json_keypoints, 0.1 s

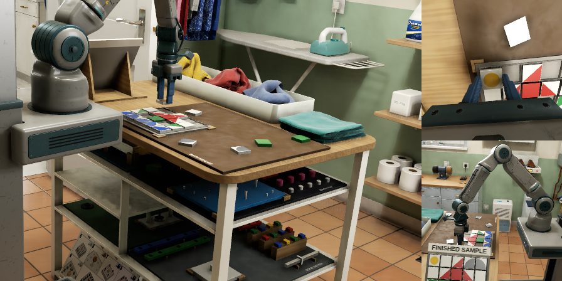R 542 103 59, 0 0 -100, -14 -99 0, 41. Base. Camera -800 -1265 523, 72 62 -30, 67 -74 8
{"arm": {"points": [542.1, 103.4, 179.0, 546.2, 133.5, 59.0, 538.0, 73.1, 59.0]}, "base": [0.0, 0.0, 0.000]}

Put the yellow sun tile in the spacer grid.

{"arm": {"points": [536.8, 106.5, 167.0, 539.8, 134.4, 47.0, 533.0, 78.7, 47.0]}, "base": [-0.1, 0.0, 0.000]}
